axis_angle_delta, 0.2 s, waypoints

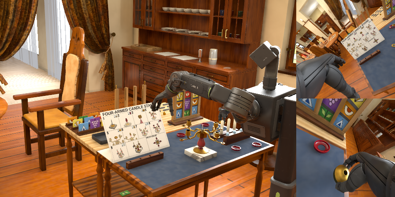R 596 -494 48, 0 -1 -100, 82 -57 0, 45, tips 13 9 104, 20 67 105, 5 66 105, -8 34 49, -18 34 44. L 342 454 405, 0 0 -100, -100 0 0, 81, tips 13 10 103, 18 -89 104, 3 -90 105, -11 -90 102, -24 -88 86. Base. Camera -666 1611 918, 67 -69 -28, -71 -70 3

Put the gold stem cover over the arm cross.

right position: -1.0 3.2 5.3; rotation: 0.06 0.03 1.00 8.0; gripper: 3.0; thumb: 0.1 1.6 -0.2; index: 0.0 -0.8 -0.1; middle: 0.0 -0.8 -0.2; ring: 0.0 0.1 -0.2; little: 0.0 0.1 -0.2
left position: 0.0 0.0 0.0
base: 0.0 0.0 0.0
